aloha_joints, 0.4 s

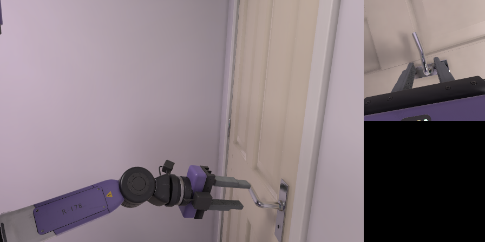R joints 135 59 -76 84 21 -24 -47, 345 -804 1033, 32 -93 -18, -5 -21 98, 46. Torso joints 419. Camera -236 -656 1319, 98 0 -19, 1 -100 4
[2.354, 1.031, -1.333, 1.475, 0.371, -0.415, -0.812, 0.42, 0.419]

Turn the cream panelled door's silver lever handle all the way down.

[2.187, 1.081, -1.292, 1.228, 0.380, -0.316, -0.802, 0.42, 0.419]
